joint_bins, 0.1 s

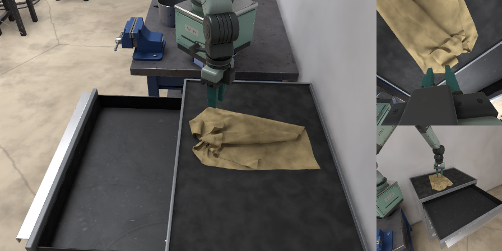R joints 58 42 21 101 -21 41 -39, 362 -367 229, 0 0 -100, 24 -97 0, 28. Camera 885 -938 850, -55 48 -68, 67 75 0

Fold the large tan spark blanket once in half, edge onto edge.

130 130 131 126 124 129 116 75
